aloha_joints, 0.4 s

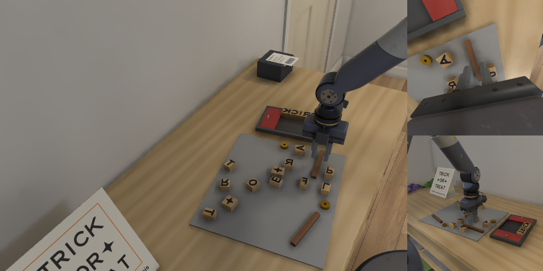R joints -17 43 97 0 40 -92, 459 121 848, 0 0 -100, -95 -31 0, 24. Torso joints 505. Camera 138 851 1553, 58 -52 -63, -71 -70 -7
[-0.293, 0.743, 1.700, 0.002, 0.703, -1.597, 0.22, 0.505]

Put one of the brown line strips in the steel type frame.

[-0.295, 0.796, 1.701, 0.002, 0.648, -1.595, 0.22, 0.505]
